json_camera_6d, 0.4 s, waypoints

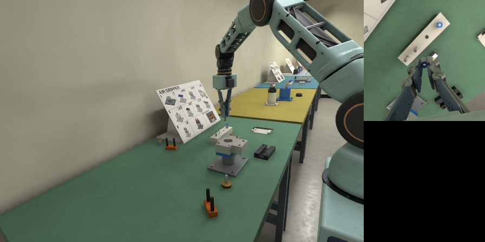R 209 -40 948, 8 95 31, 91 -19 36, 12. Base. Camera 400, -8 -95 -30
{"arm": {"position": [0.209, -0.040, 0.948], "rotation": [-0.404, -0.252, 0.879, 0.911, -0.193, 0.364], "gripper": 0.012}, "base": [0.000, 0.000, 0.000]}

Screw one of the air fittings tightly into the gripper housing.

{"arm": {"position": [0.201, -0.038, 0.860], "rotation": [-0.944, -0.022, 0.328, 0.319, -0.309, 0.896], "gripper": 0.000}, "base": [0.000, 0.000, 0.000]}
